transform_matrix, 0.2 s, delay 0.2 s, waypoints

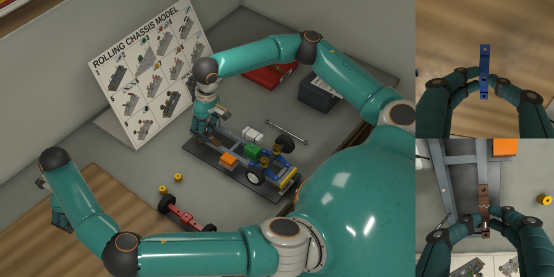R 528 -11 88, 0 0 -100, -8 100 0, 8, tips 0 -12 145, 12 13 146, -12 13 146. L 580 434 73, 0 0 -100, 24 -97 0, 8, tips 0 12 145, 12 -14 146, -12 -13 146. Base. Camera -257 808 1315, 46 -49 -74, -73 -68 -1
right matrix: -0.997 -0.081 0.002 0.528 -0.081 0.997 0.003 -0.011 -0.002 0.003 -1.000 0.088; gripper: 0.008; thumb: 0.000 -0.012 0.145; index: 0.012 0.013 0.146; middle: -0.012 0.013 0.146
left matrix: 0.971 0.240 0.004 0.580 0.240 -0.971 0.000 0.434 0.004 0.001 -1.000 0.073; gripper: 0.008; thumb: 0.000 0.012 0.145; index: 0.012 -0.014 0.146; middle: -0.012 -0.013 0.146
base: 0.000 0.000 0.000

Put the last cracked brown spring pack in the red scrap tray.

right matrix: -0.997 -0.082 0.002 0.528 -0.082 0.997 0.004 -0.011 -0.003 0.004 -1.000 0.098; gripper: 0.000; thumb: 0.000 0.009 0.134; index: 0.012 -0.004 0.139; middle: -0.012 -0.004 0.139
left matrix: 0.971 0.240 0.004 0.579 0.240 -0.971 0.000 0.405 0.004 0.001 -1.000 0.083; gripper: 0.000; thumb: 0.000 -0.009 0.133; index: 0.012 0.002 0.139; middle: -0.012 0.004 0.139
